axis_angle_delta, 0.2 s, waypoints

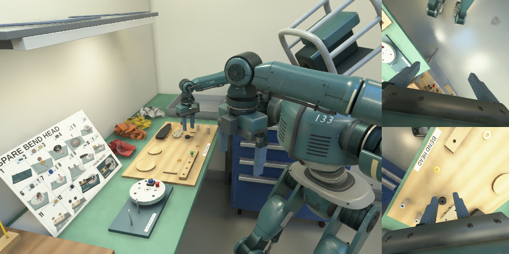R 183 -580 100, 1 1 -100, 100 6 1, 34. L 414 47 328, 0 0 -100, 0 100 0, 110. Base. Camera 779 442 662, -46 -78 -43, -85 53 -4

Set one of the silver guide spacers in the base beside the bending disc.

right position: -4.3 -3.6 -0.2; rotation: -0.09 0.30 -0.95 1.6
left position: 0.0 0.0 0.0
